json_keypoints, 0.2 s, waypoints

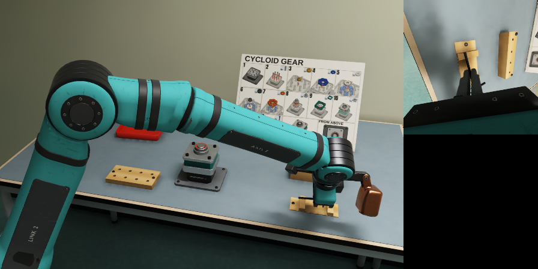R 425 -725 48, 49 1 -87, 87 2 49, 4. Camera -499 -557 749, 86 14 -49, 15 -99 -1
{"arm": {"points": [365.5, -725.8, 152.4, 414.1, -725.2, 42.0, 435.4, -724.8, 54.1]}}

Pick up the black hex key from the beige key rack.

{"arm": {"points": [378.2, -722.2, 175.0, 421.0, -725.2, 62.5, 439.0, -723.4, 71.1]}}
